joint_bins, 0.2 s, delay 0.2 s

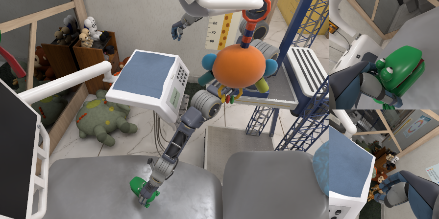R joints -26 11 -10 131 113 -27 -73, 616 -90 1155, 0 -1 -100, 84 -54 0, 15, tips 12 26 104, 17 53 105, 3 54 106, -11 54 102. L joints 49 99 -7 39 32 8 -17, 647 658 724, 4 -10 -99, -54 -84 6, 74, tips 12 4 105, 17 -83 106, 3 -81 106, -10 -77 102. Torso joints 687. Camera 502 1034 1752, 11 -68 -73, -99 -17 0

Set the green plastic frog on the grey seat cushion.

128 130 128 129 123 130 134 48 128 128 128 128 128 128 128 128 128 128 128 128 128 131 127 125 130 129 127 185 128 128 128 128 128 128 128 128 128 128 128 128 114
